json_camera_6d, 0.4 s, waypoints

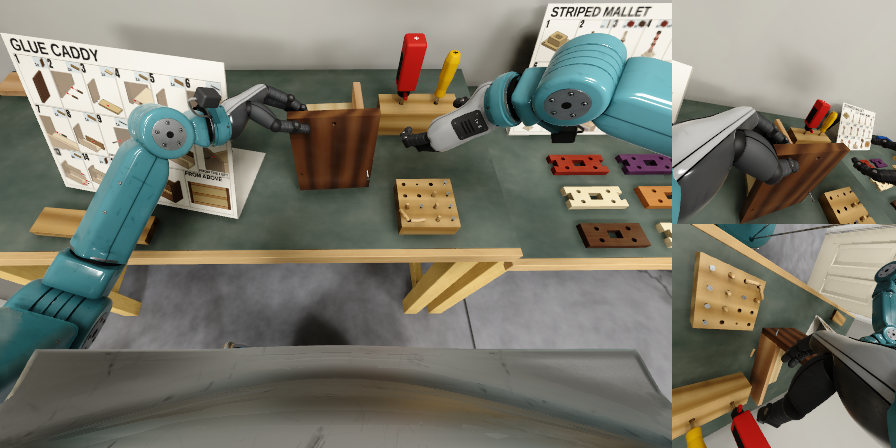R 175 -183 515, -3 -50 87, -81 53 27, 76, tips 15 2 124, 21 92 125, 4 93 125. L -57 -180 515, 90 23 38, 0 86 -51, 11, tips 15 -33 124, 20 -59 125, 4 -60 125. Base. Head 0 62. Camera 1363, 0 -47 -88
{"right": {"position": [0.175, -0.183, 0.515], "rotation": [0.592, 0.689, 0.419, -0.805, 0.528, 0.270], "gripper": 0.076, "thumb": [0.015, 0.002, 0.124], "index": [0.021, 0.092, 0.125], "middle": [0.004, 0.093, 0.125]}, "left": {"position": [-0.057, -0.180, 0.515], "rotation": [0.445, -0.454, -0.772, -0.003, 0.861, -0.508], "gripper": 0.011, "thumb": [0.015, -0.033, 0.124], "index": [0.020, -0.059, 0.125], "middle": [0.004, -0.060, 0.125]}, "base": [0.000, 0.000, 0.000], "head": [-0.001, 1.081]}

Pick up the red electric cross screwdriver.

{"right": {"position": [0.175, -0.223, 0.520], "rotation": [0.375, 0.825, 0.423, -0.927, 0.340, 0.158], "gripper": 0.051, "thumb": [0.016, 0.022, 0.124], "index": [0.021, 0.079, 0.126], "middle": [0.004, 0.085, 0.125]}, "left": {"position": [-0.057, -0.179, 0.518], "rotation": [0.448, -0.455, -0.769, -0.003, 0.860, -0.511], "gripper": 0.000, "thumb": [0.022, -0.078, 0.097], "index": [0.020, -0.031, 0.111], "middle": [0.005, -0.045, 0.118]}, "base": [0.000, 0.000, 0.000], "head": [-0.002, 1.080]}
